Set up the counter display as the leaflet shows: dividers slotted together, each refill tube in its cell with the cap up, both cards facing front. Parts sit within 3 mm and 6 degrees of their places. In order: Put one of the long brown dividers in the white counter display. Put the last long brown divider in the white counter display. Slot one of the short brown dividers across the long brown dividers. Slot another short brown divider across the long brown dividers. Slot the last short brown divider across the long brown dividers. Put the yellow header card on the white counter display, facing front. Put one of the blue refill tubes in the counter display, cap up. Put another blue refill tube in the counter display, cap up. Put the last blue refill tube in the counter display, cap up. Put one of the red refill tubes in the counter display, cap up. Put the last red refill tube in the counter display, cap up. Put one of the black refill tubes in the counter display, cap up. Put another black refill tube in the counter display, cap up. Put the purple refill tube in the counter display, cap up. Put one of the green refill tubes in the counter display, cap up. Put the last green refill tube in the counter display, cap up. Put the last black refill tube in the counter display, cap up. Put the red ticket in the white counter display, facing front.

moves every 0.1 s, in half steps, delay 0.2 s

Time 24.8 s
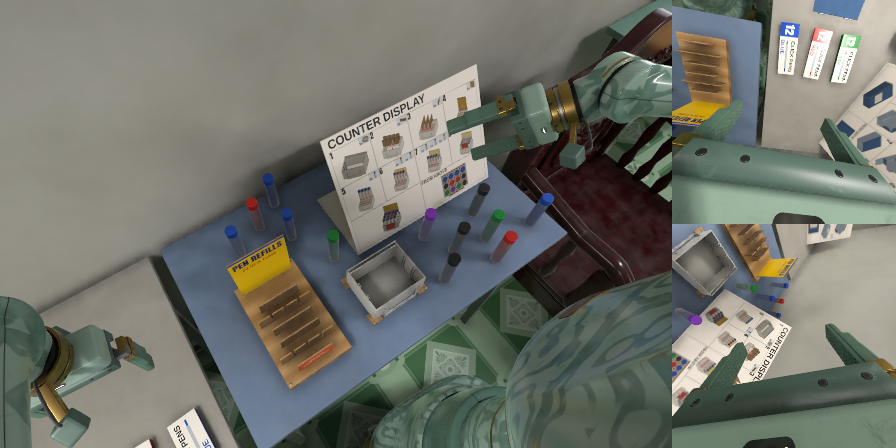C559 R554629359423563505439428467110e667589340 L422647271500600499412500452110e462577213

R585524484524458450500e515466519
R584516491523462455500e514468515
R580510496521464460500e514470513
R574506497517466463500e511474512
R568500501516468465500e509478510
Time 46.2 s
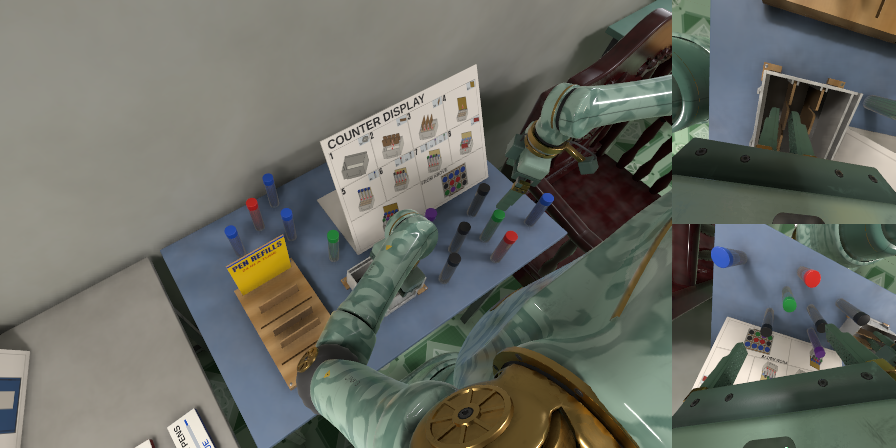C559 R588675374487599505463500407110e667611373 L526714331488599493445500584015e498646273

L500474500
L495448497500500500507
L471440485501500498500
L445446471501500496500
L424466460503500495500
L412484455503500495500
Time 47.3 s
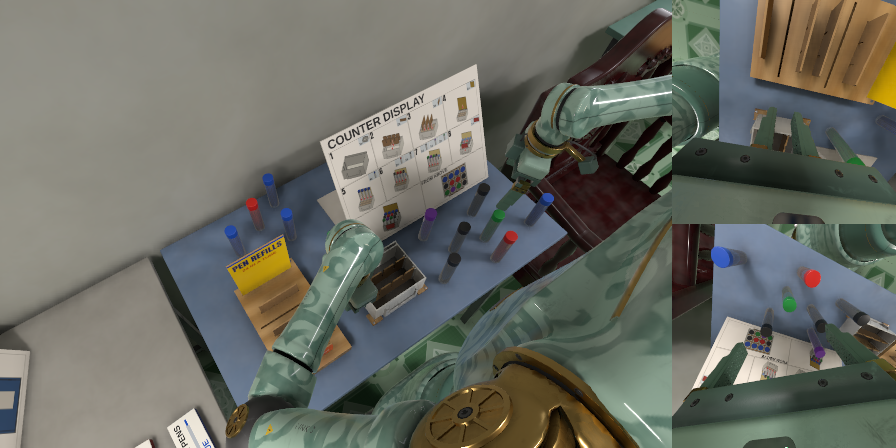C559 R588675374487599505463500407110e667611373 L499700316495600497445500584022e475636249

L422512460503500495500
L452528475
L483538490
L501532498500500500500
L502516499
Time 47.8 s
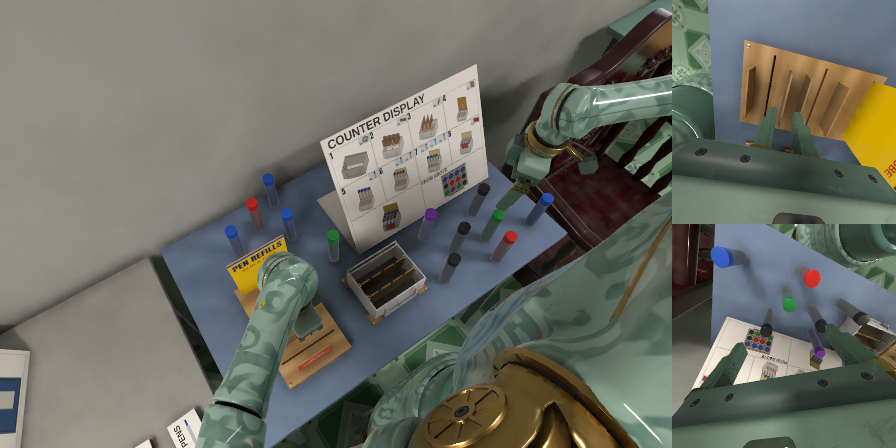C559 R588675374487599505463500407110e667611373 L481704307500600499445500584022e470631239

hold
L500500500
hold
hold
hold
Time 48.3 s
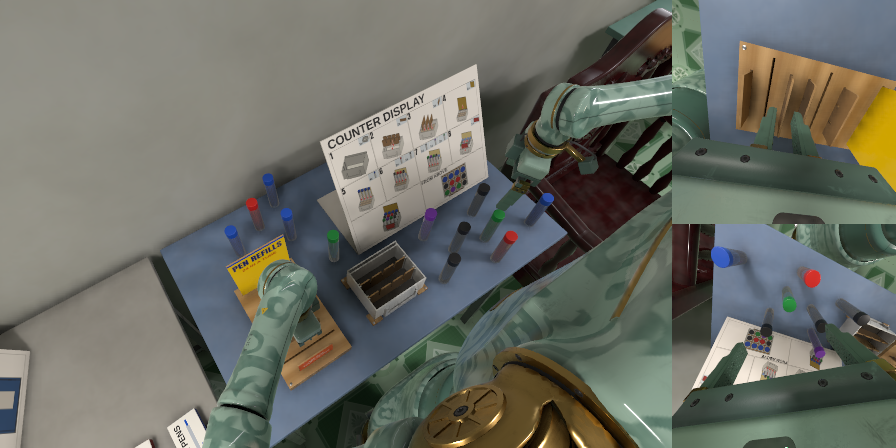C559 R588675374487599505463500407110e667611373 L481707307500600499445500584022e471632239

L500512500e510510499
L500524500
L502530499
L500526500502500499478
L502516499
L500506500
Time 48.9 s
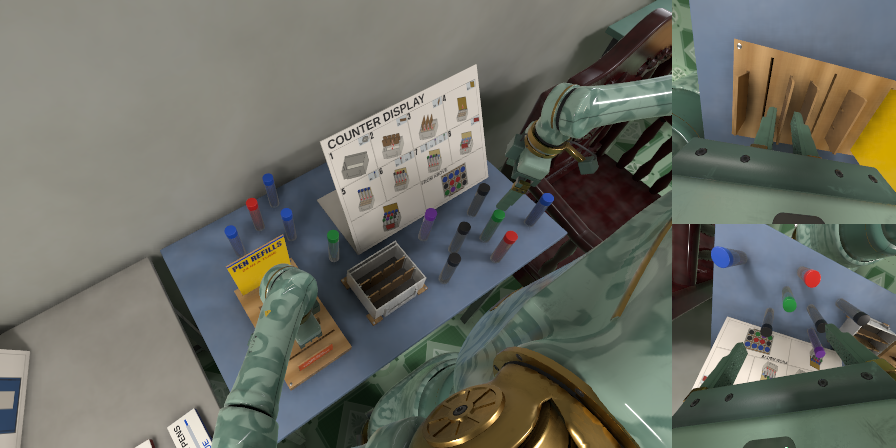C559 R588675374487599505463500407110e667611373 L481713307500600500446500584016e473634240

hold
hold
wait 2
L500478500
L502450501500498500500
R500498500 L512426507500490500500
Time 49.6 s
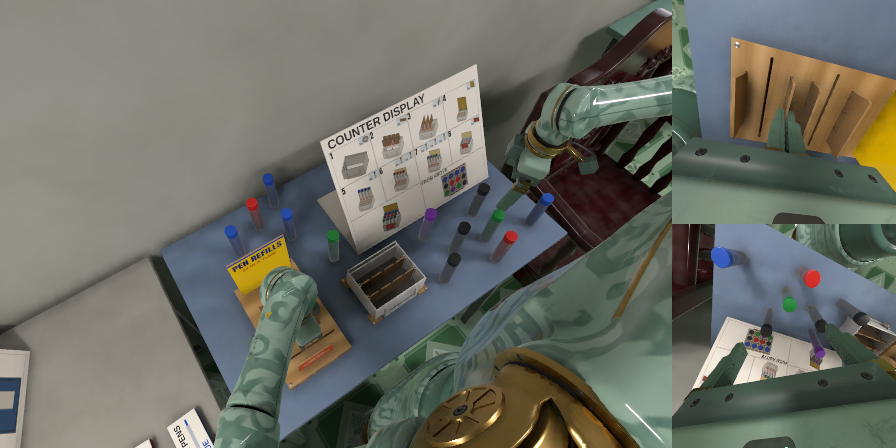C559 R588675374487599505463500407110e667611373 L481713307500600500445500584002e473634239

L525416516500478500500
L549434529500460500500
L569460542500442500500
L580480547499434498500
L581486549499432498500
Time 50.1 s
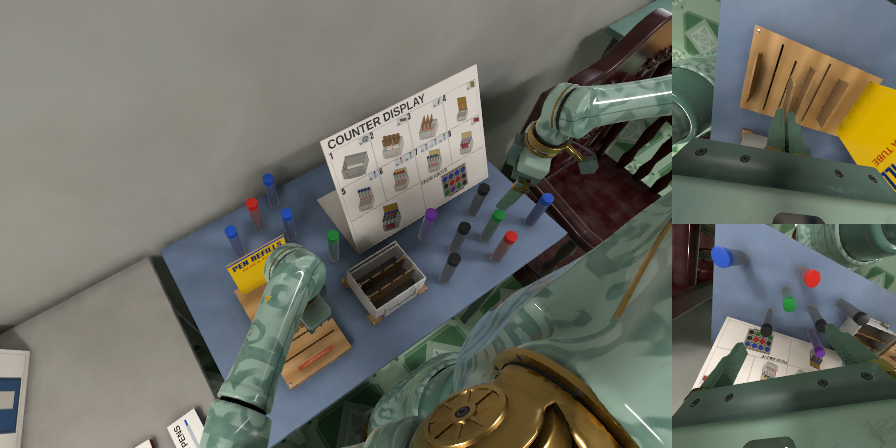C559 R588675374487599505463500407110e667611373 L487696311500600501432499573002e470631241

L581488549499432498500
L581490551500432500500
L581490551500432500500e554528565
L581488549500432500500e557526562
L583488549502432499500
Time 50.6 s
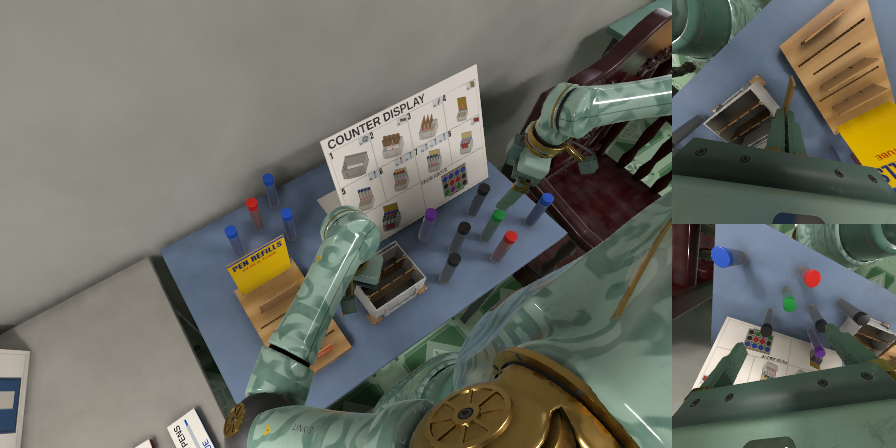C559 R588675374487599505463500407110e667611373 L510692326500600500401500514002e483640262

L580492547502434499500
L576500544502436499500
L566510541500442500500
L539524525500466500500
L515534509502488499500
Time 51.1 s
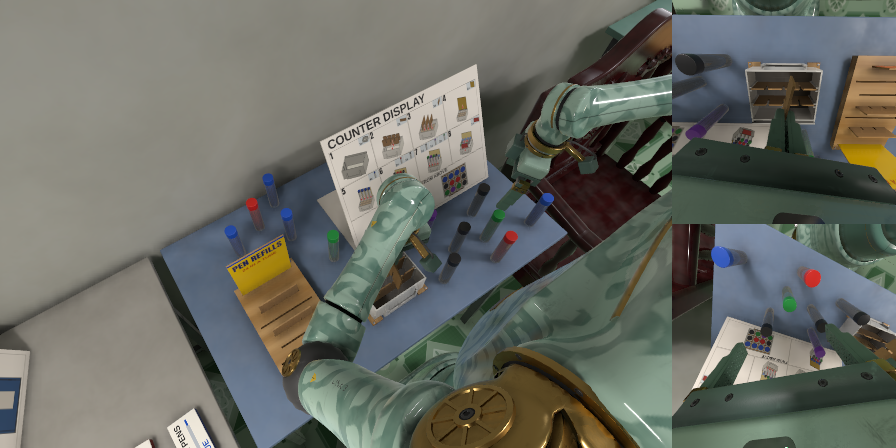C559 R588675374487599505463500407110e667611373 L531691339500600500411500454002e499644277

L502530499
L499516496
L499506498
hold
hold
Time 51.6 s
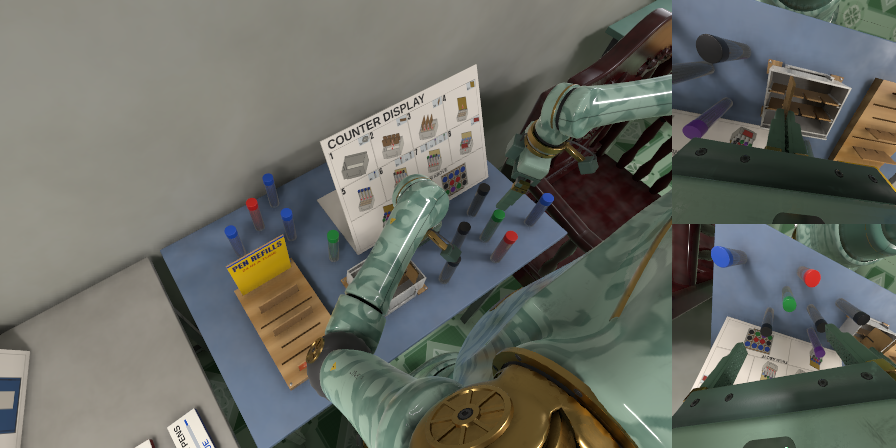C559 R588675374487599505463500407110e667611373 L535697341500600500416500446002e501645277

L499498498500498500500
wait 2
L500500500
hold
L498500501
L497508503
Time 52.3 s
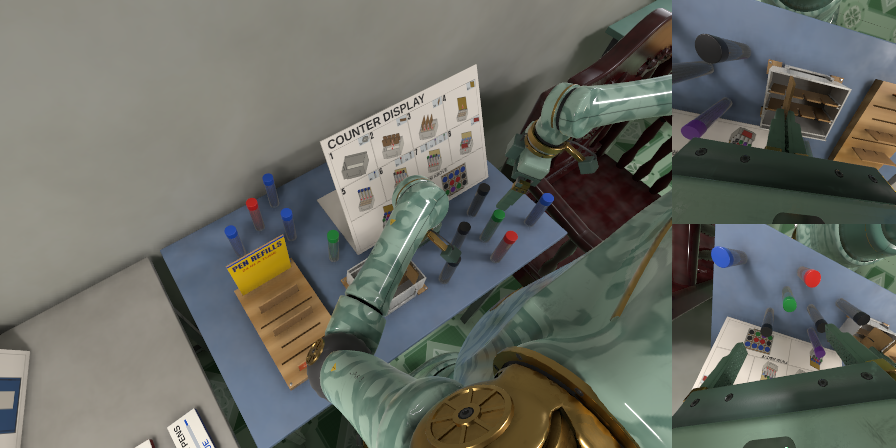C559 R588675374487599505463500407110e667611373 L535698341500600500416500445002e501646277

L495518505498500501500
L499528502
L500534500
L500540500
L500542500
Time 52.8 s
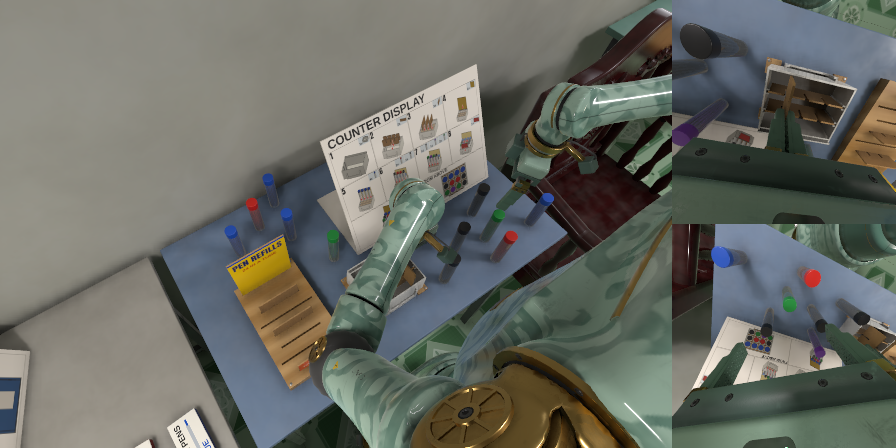C559 R588675374487599505463500407110e667611373 L534703341499600499416499445002e503646277

L501542498
L501540498
L499524498
hold
hold
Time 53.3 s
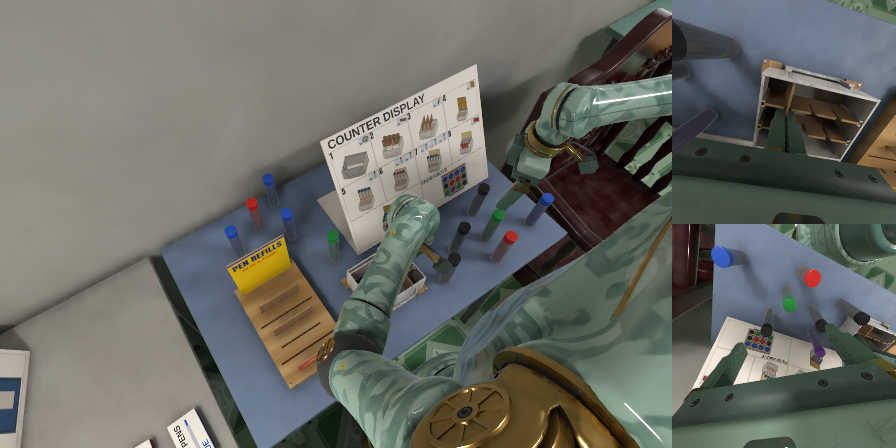C559 R588675374487599505463500407110e667611373 L534713341499600499416499445002e505647277

L500500500500500500514
L500500500500500500513
L500500500
hold
hold
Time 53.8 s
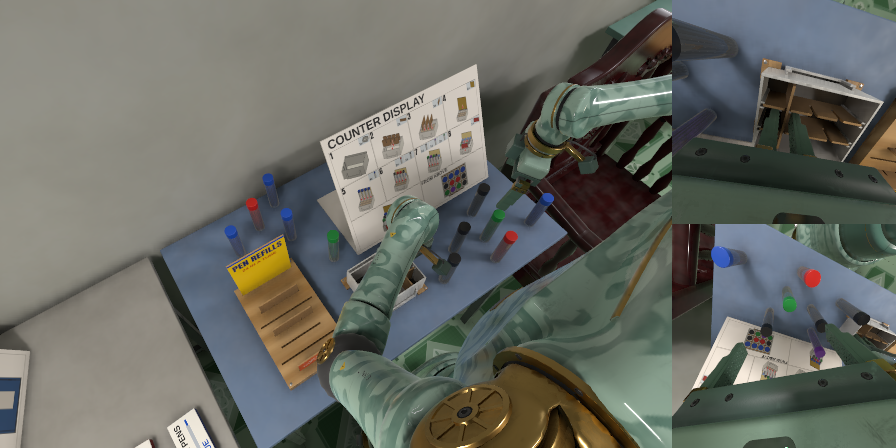C559 R588675374487599505463500407110e667611373 L534713341500600500416499445015e505647277

hold
L499472498
L493446496500506500507
L467440484500526500500
L441450470500548500500
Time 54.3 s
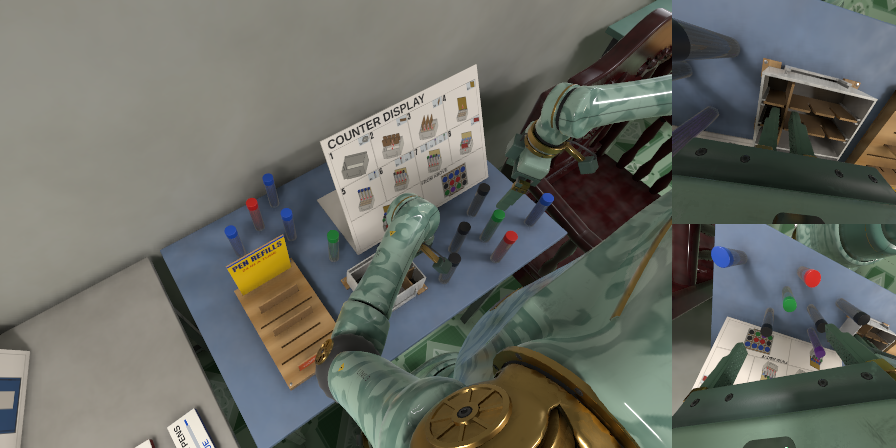C559 R588675374487599505463500407110e667611373 L533708341500600500416499446017e503646276

L420470461498564501500
L410486457498570501500
L408494456498572501500
L408494456500574500500
L408494456500572500500
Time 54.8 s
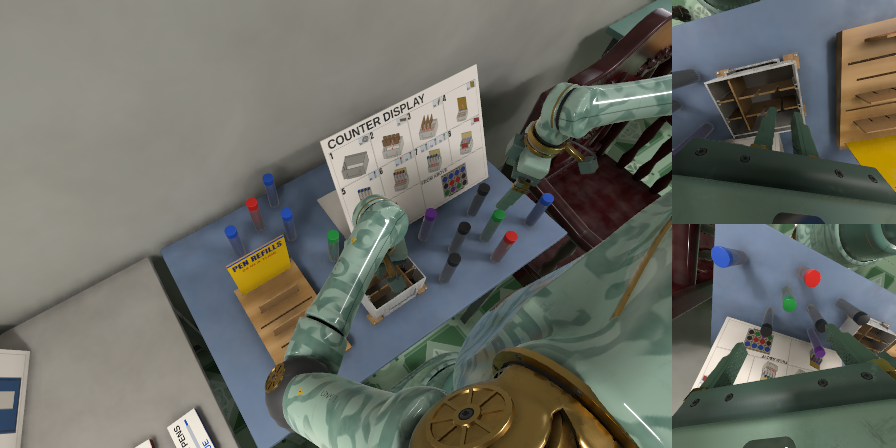C559 R588675374487599505463500407110e667611373 L516701332499600500400499493022e489643268

L408494456498572501500
L410494455498572501500
L410496455498572501500
L412500457500572500500
L419508459499566498500
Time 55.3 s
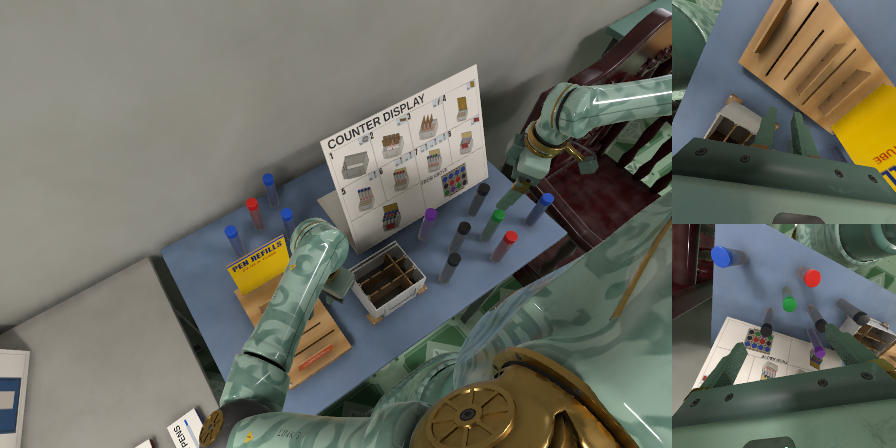C559 R588675374487599505463500407110e667611373 L489699319499600500422500562022e471632251

L447528472500542500500
L481542489500516500500
L498534499
L501518502
hold
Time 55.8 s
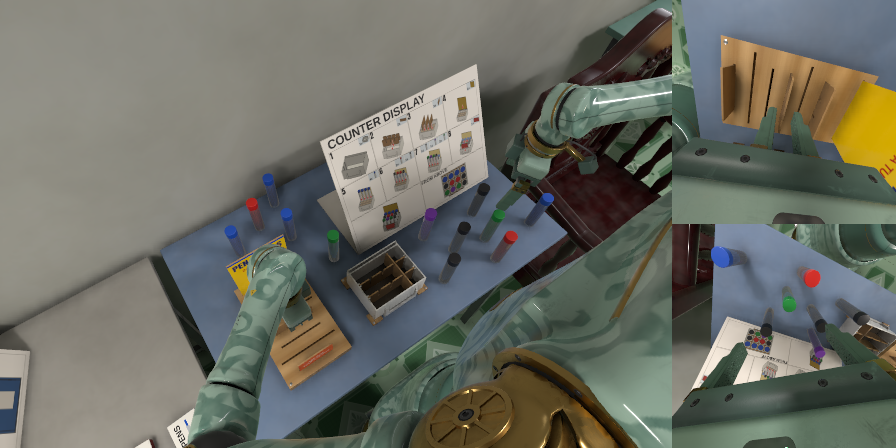C559 R588675374487599505463500407110e667611373 L477706313500600500445501584022e468629245

hold
hold
L502500499
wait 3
L500512500
L500524500498500501500
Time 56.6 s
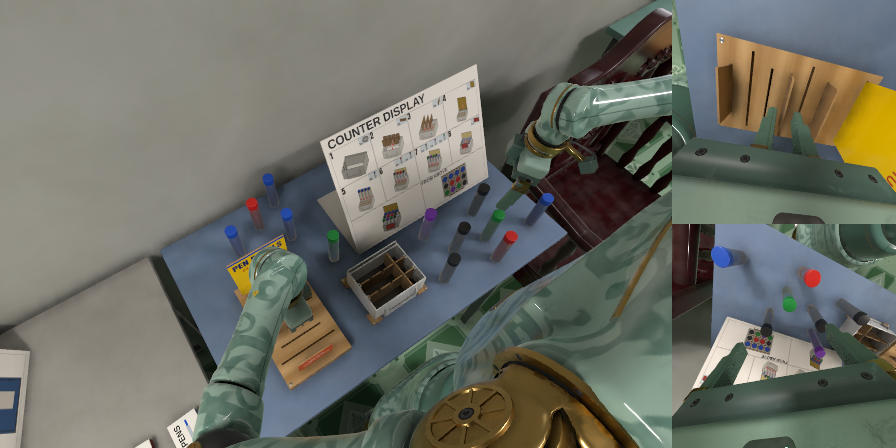C559 R588675374487599505463500407110e667611373 L477707314500600500445500584022e469630245

L499528498
L499524498501500502478
L500516500
hold
L502504499
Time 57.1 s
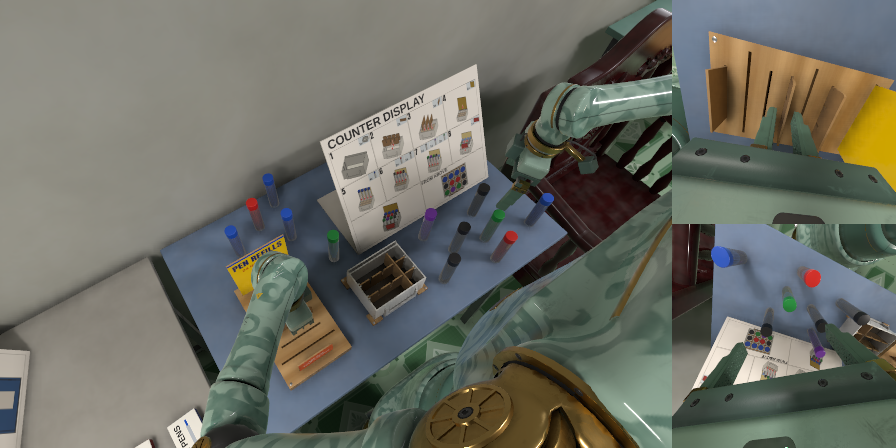C559 R588675374487599505463500407110e667611373 L477713313499600499445500584002e471632247

hold
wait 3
L502476499
L507448502499496498500
L527434509500476500500
L551438522498456501500
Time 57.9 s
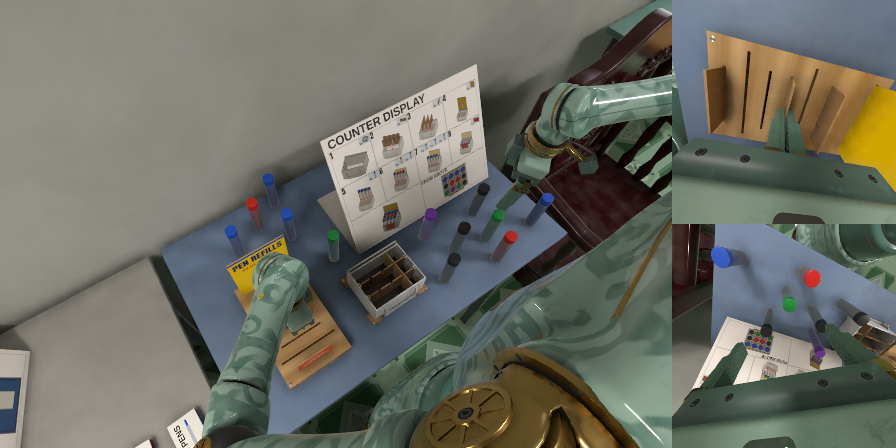C559 R588675374487599505463500407110e667611373 L477710314499600500445500583002e469630246

L570454531498440501500
L578470538500430500500
L582478537500428500500
L581478535500428500500
L584480536500428500500e540526550
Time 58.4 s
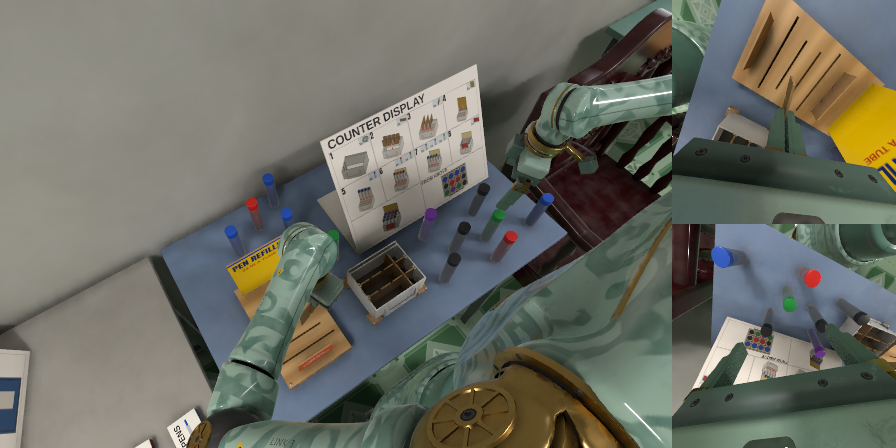C559 R588675374487599505463500407110e667611373 L493697321499600499412500548002e472633255

L582480537499428498500
L582480537501426498500
L579480535502428499500
L579484535500428500500
L574494532500434500500
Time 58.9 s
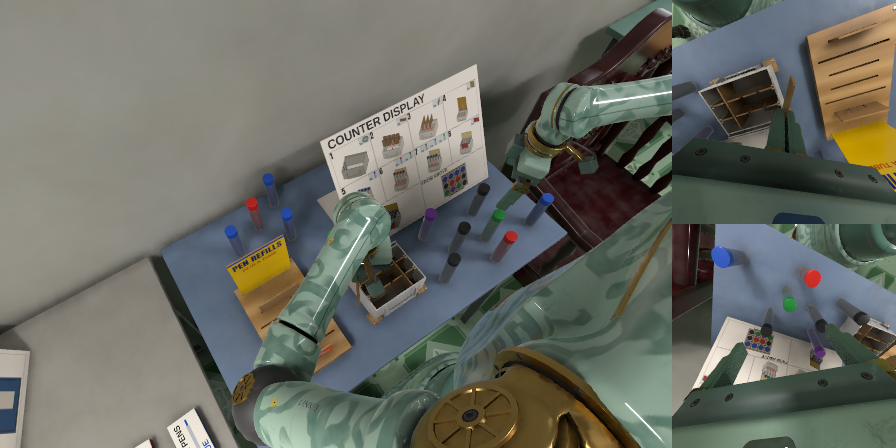C559 R588675374487599505463500407110e667611373 L515692331500600499402500482002e483639268

L549518522500456500500
L520538507502482499500
L504532499
L498518499
L498506499500500500500
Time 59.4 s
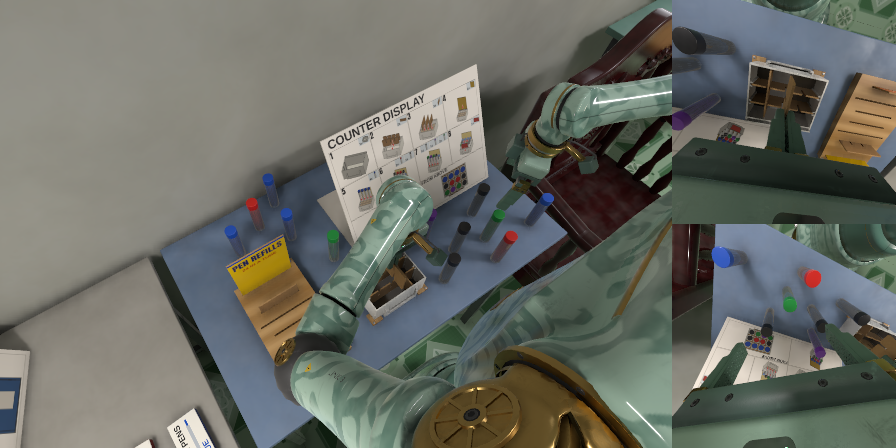C559 R588675374487599505463500407110e667611373 L528696337500600499416499446002e492642274

hold
hold
L500500500
hold
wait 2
L500510500500498500500
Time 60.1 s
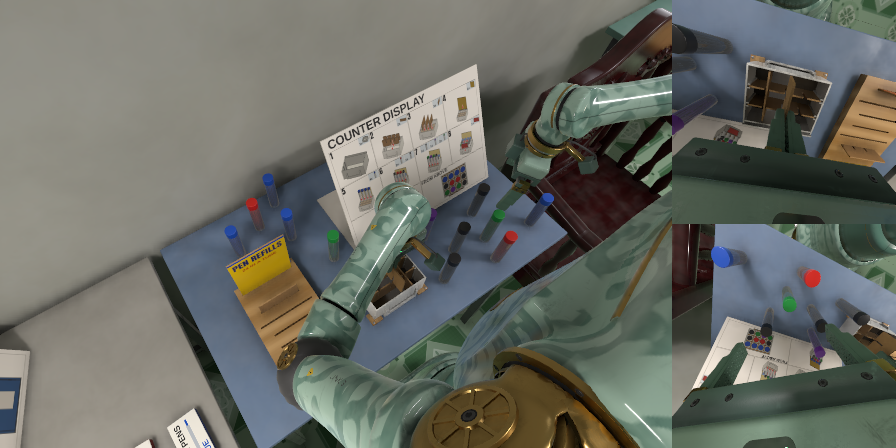C559 R588675374487599505463500407110e667611373 L527697337500600499416500446002e492642274

L498520501
L498530501501498502500
L500534500
L502538499500500500500
L500542500
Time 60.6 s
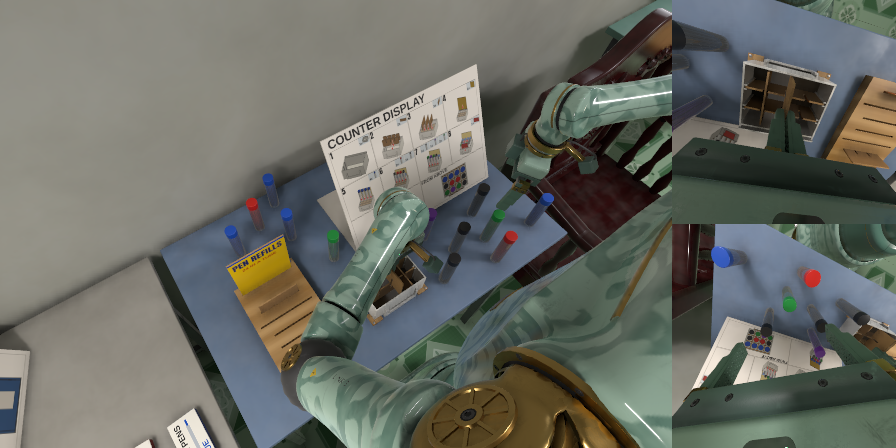C559 R588675374487599505463500407110e667611373 L527703337499600499417499445002e494643274

L500542500
L499538498
L499524498
hold
hold
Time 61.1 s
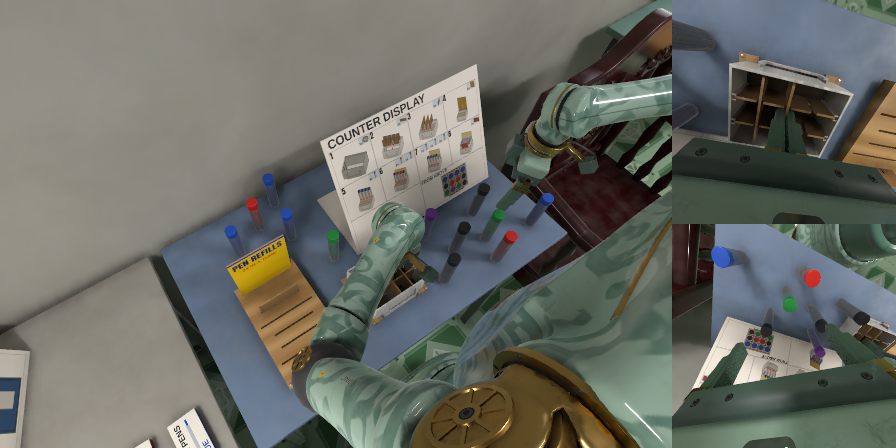C559 R588675374487599505463500407110e667611373 L527713337500600499417499445002e497645273

L502500499500500500514
L502500499500500500513
hold
hold
hold
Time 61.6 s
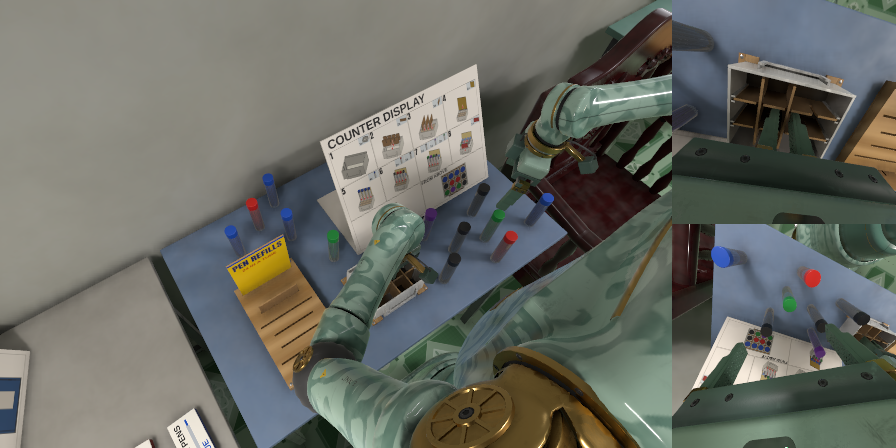C559 R588675374487599505463500407110e667611373 L527713337500600499417499445015e497645273

hold
L498472501
L493446498500504500507
L466440494500526500500
L435450488501548502500
L415468485501564502500
L409486482500570500500
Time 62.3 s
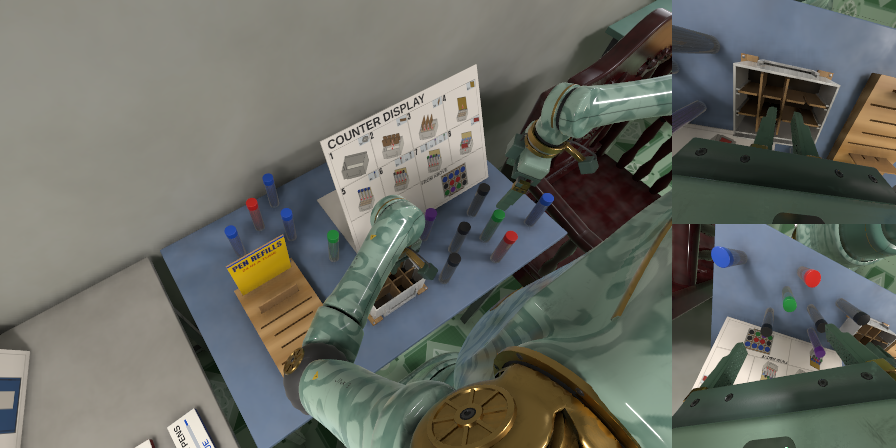C559 R588675374487599505463500407110e667611373 L523703336500600499410499456022e489641271

L407494483498572501500
L407494483499572502500
L407494483501574502500
L407494483500574500500
L407496483500572500500
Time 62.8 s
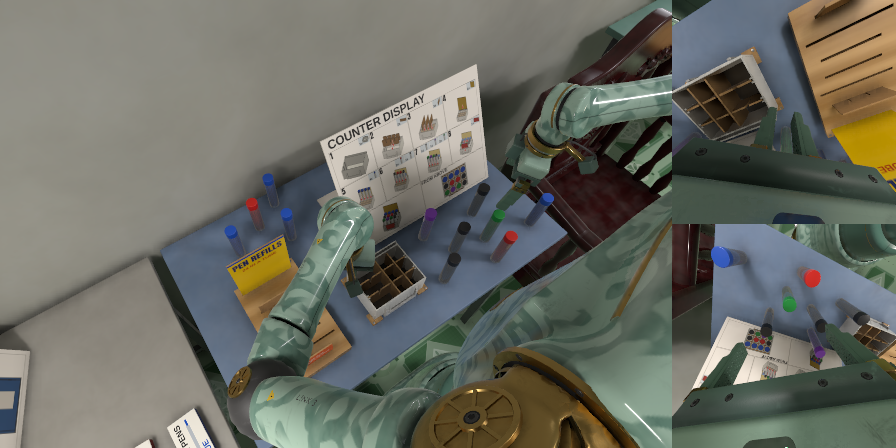C559 R588675374487599505463500407110e667611373 L498700331498600500402498519022e475633263

L409496482501572502500
L411500482501572502500
L419508484501566502500
L448528489501542502500
L480542495500516500500
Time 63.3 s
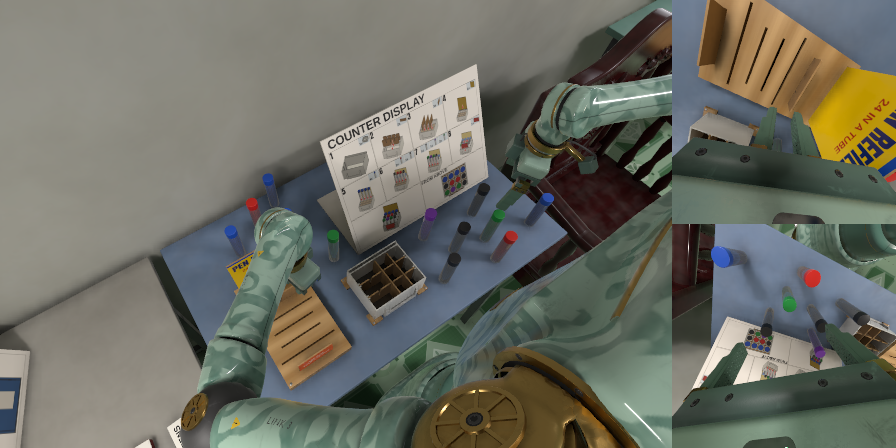C559 R588675374487599505463500407110e667611373 L474700327499600501435498576022e467627256

L498534499
L500518500
hold
hold
hold
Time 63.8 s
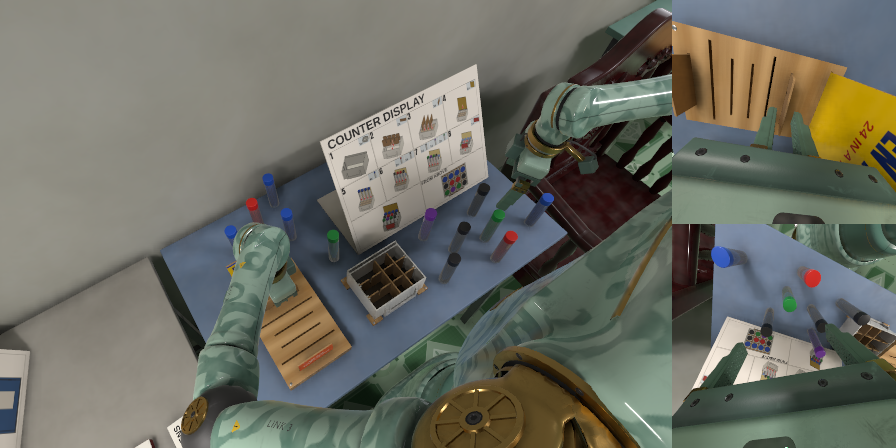C559 R588675374487599505463500407110e667611373 L469707326499600501445498584022e469629257

hold
hold
L501512502
L499524502502500501500
L500528500
L499524498500500500478
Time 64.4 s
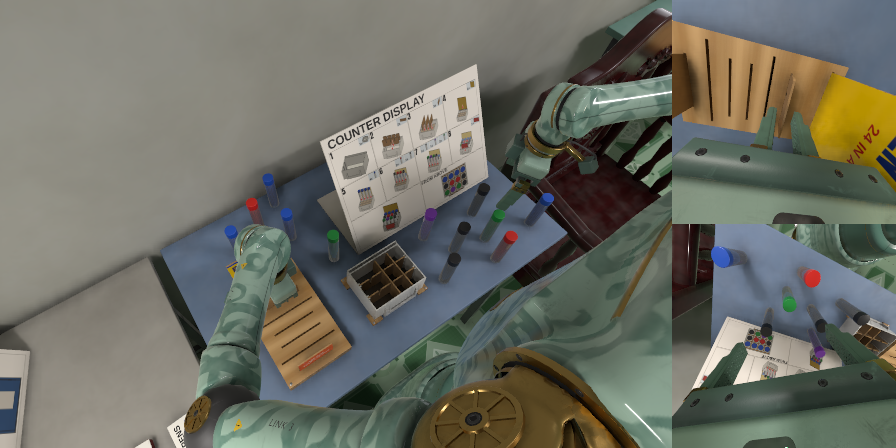C559 R588675374487599505463500407110e667611373 L469710326498600502445497584022e470630257

L500516500
L501506502
hold
hold
hold
hold
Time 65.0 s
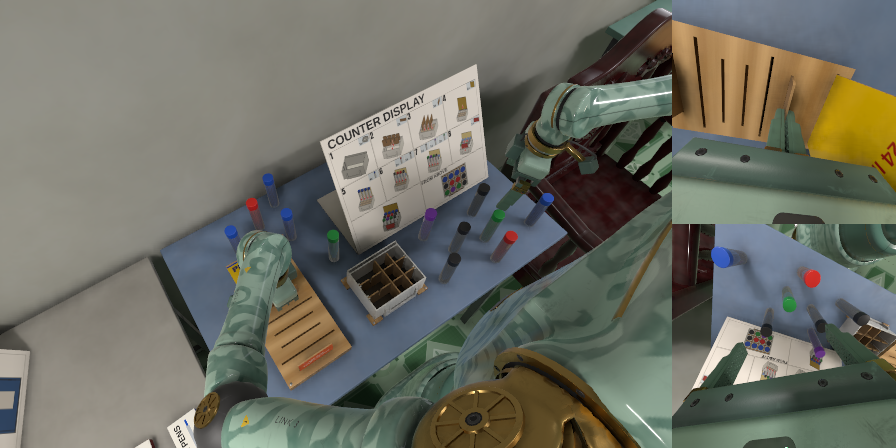C559 R588675374487599505463500407110e667611373 L468713326498600502445498584002e471631258

L502476499
L506450500500496500500
L528434503500476500500
L553436505499454498500
L570452507499440498500
L579470509498432499500
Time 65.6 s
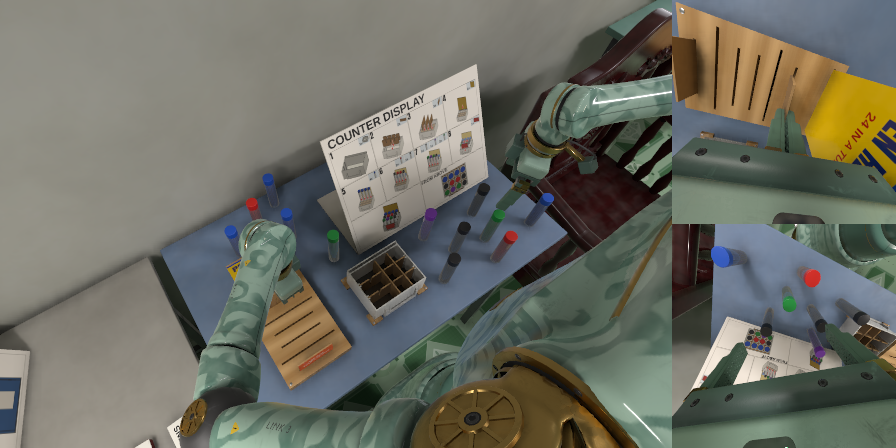C559 R588675374487599505463500407110e667611373 L474701327498600502432497573002e468628256

L583478509498428499500
L583480509499428498500
L583480509499428498500
L583480509499426498500
L581480510499428498500e530522529
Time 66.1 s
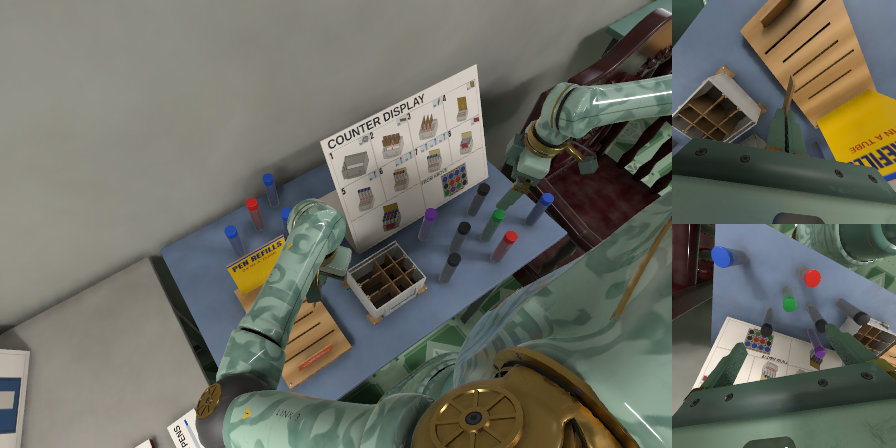C559 R588675374487599505463500407110e667611373 L496695329498600500401498516002e473632262

L583482508499428498500
L583486508499428498500
L577494509499432498500
L549516506501456498500
L519538501
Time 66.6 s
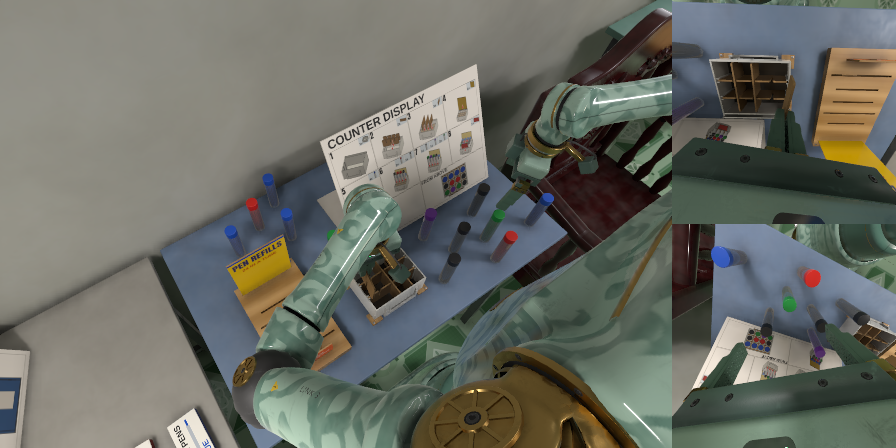C559 R588675374487599505463500407110e667611373 L518691332500600499412499452002e481637270

L502534499500496500500
L499518498
L500506500
hold
hold
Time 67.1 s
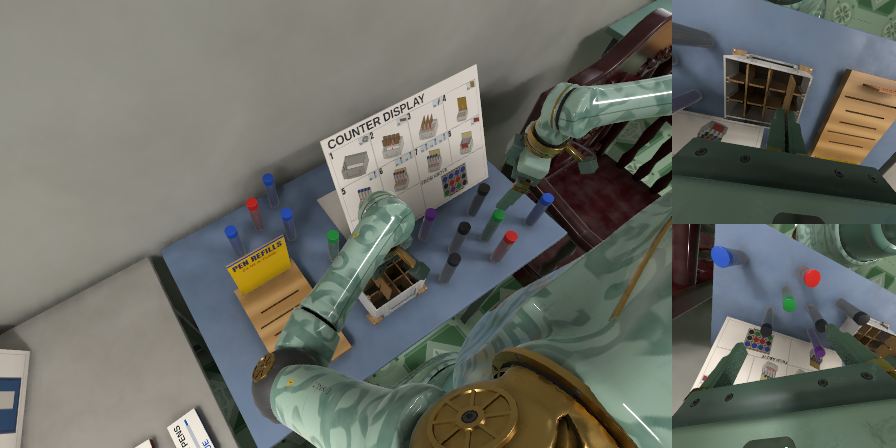C559 R588675374487599505463500407110e667611373 L520697332500600499416499445002e485639270

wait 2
L500510500
L500520500502498499500
L500530500
L499534498
L499540498
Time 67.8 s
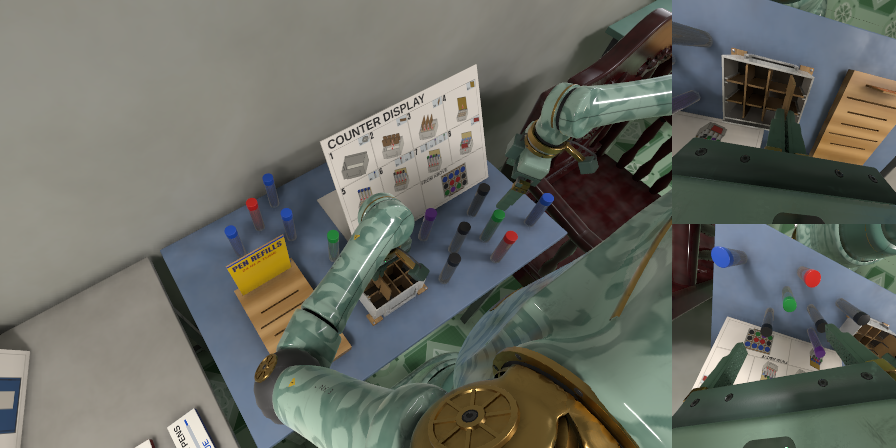C559 R588675374487599505463500407110e667611373 L520700333500600500417500445002e486640269

L500542500
L500542500
L500538500500500500500
L499522498
L499506498
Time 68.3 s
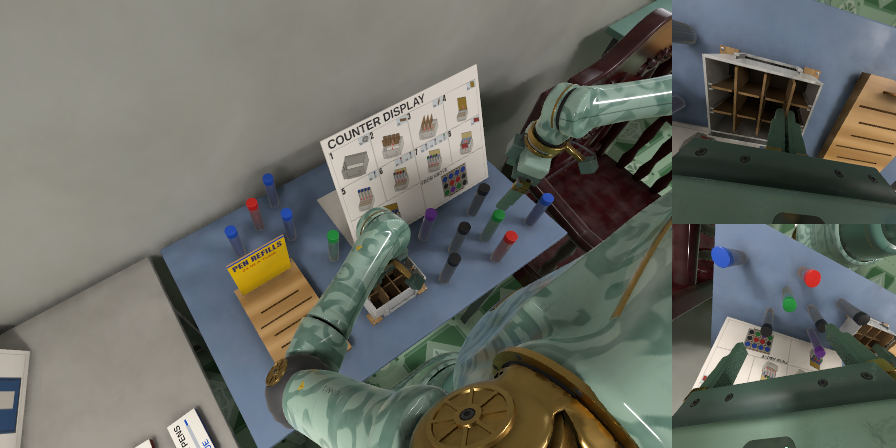C559 R588675374487599505463500407110e667611373 L520711332500600500417500445002e490643269

hold
hold
L500500500500500500514
L500500500500500500513
hold
hold
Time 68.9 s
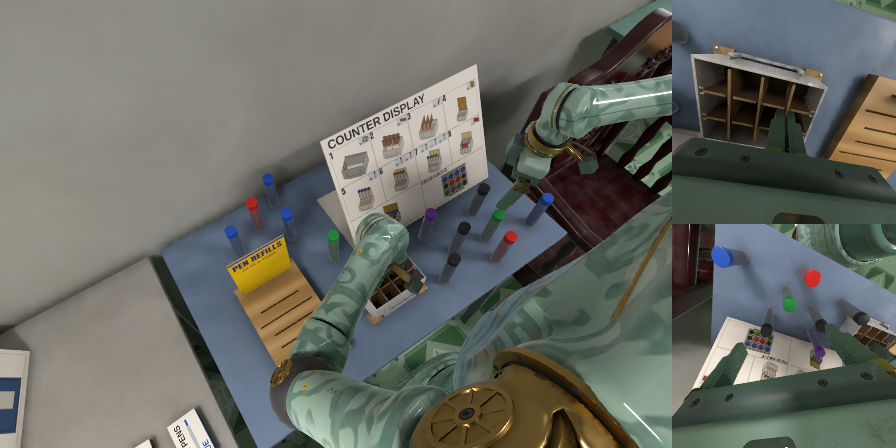C559 R588675374487599505463500407110e667611373 L520713332500600500417500445015e490643269

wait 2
L500474500
L496448499500504500509
L475430500498518501500
L451426500496534501500
L426434503492550502500
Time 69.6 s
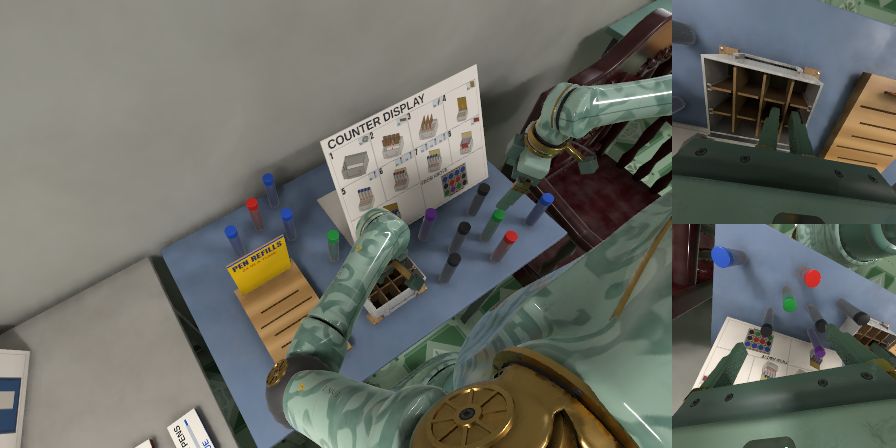C559 R588675374487599505463500407110e667611373 L519706332500600500415500447024e486641269

L414446502490560503500
L407452501490564503500
L405454502492564502500
L404452504492564502500
L406452504490564503500
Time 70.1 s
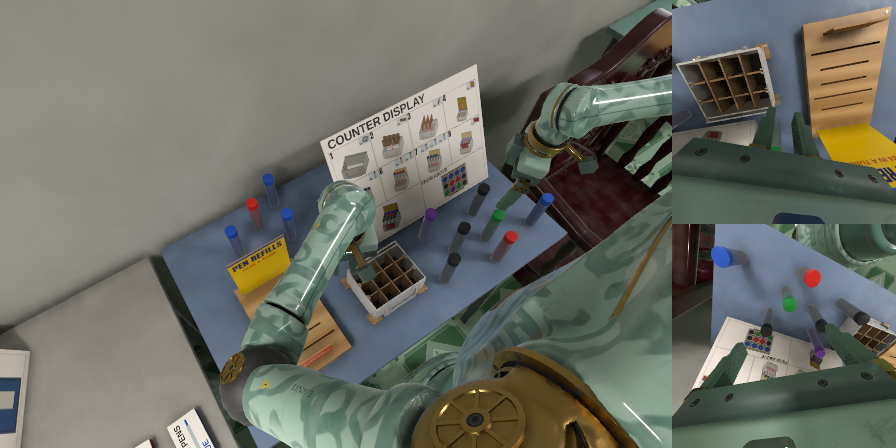C559 R588675374487599505463500407110e667611373 L498691333497600494400497494024e473629269

L408452503490564503500
L405454502492564502500
L405454502492564502500
L408454503492564502500e485476500
L412466504492562502500
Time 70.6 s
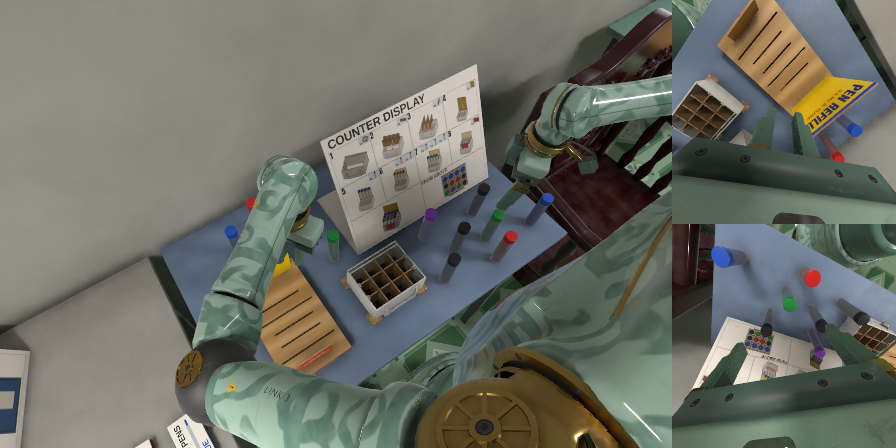C559 R588675374487599505463500407110e667611373 L473678334491599490415497552024e465619268

L420482504493556504500
L451508500495534503500
L484530500499512502500
L500530500
L502516499
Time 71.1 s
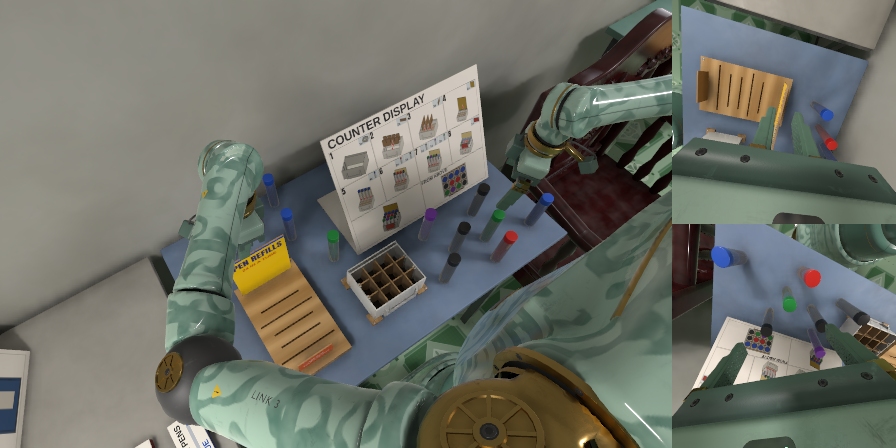C559 R588675374487599505463500407110e667611373 L454674335486598489445501584024e465618268

hold
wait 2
L500500500
hold
hold
L502516499501500498500
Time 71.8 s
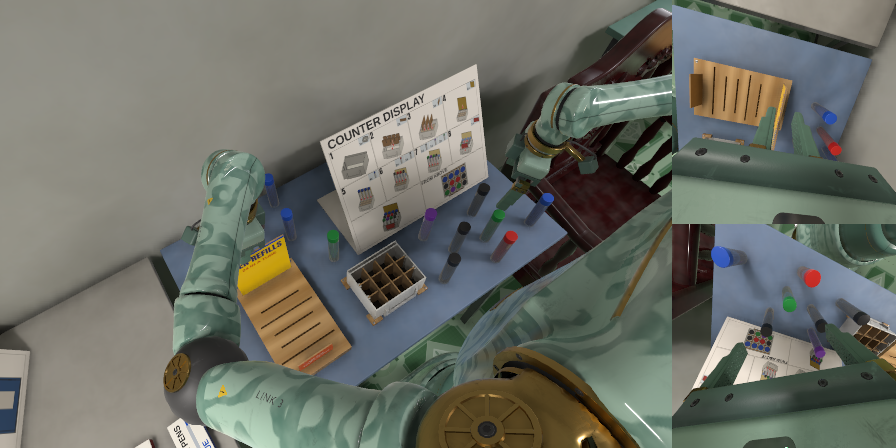C559 R588675374487599505463500407110e667611373 L454677335485598490445500584024e465619268

L503532497501498498500
L503538497
L502534499500500500476
L500522500
L499510498
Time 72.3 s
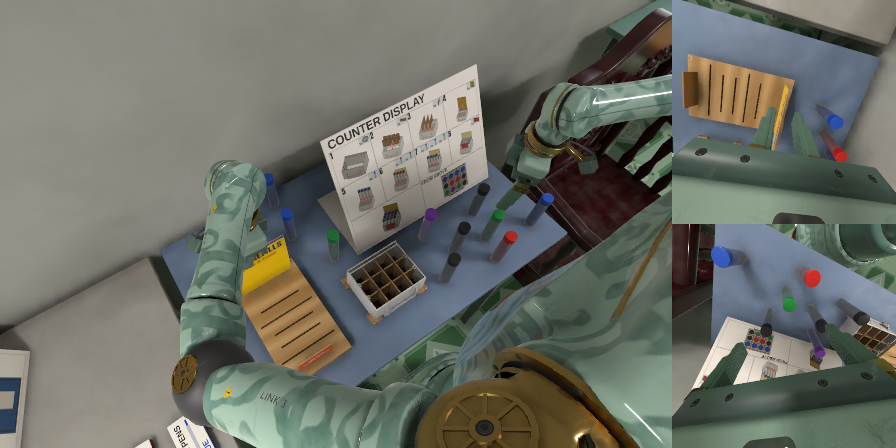C559 R588675374487599505463500407110e667611373 L454685335486599490445501583022e467622269

hold
hold
L501504498500500500500
hold
hold
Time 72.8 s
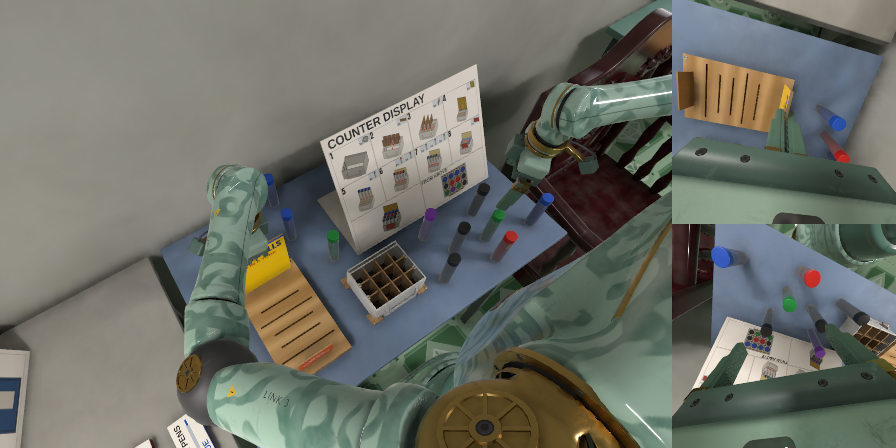C559 R588675374487599505463500407110e667611373 L454685335485599491445500583002e467622268

hold
L499478498
L505452497
L527434493
L556434485499500498500
L579448479
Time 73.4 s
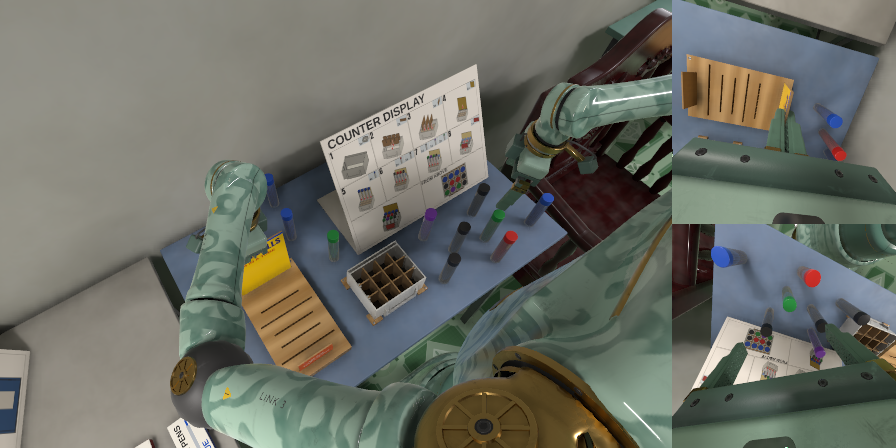C559 R587675374487599505463500407110e667611373 L455679334485599491445499583002e465620267

L593468478499500498500
L600476488
L603476500501500496500
L603476517
L600476528e522496562
